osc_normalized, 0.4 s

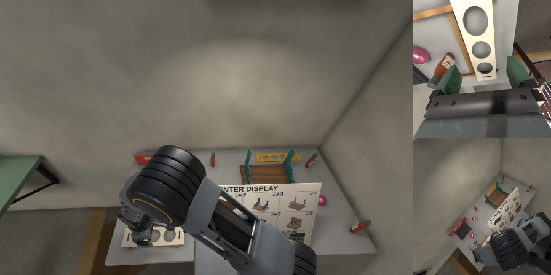R 231 376 879, 0 0 -100, -100 -1 0, 90. Base. Camera 19 164 1620, 68 -2 -73, -3 -100 0

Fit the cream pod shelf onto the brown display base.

[0.000, -0.009, -0.173, 0.000, 0.000, 0.000, -0.90, 0.000, 0.000, 0.000]
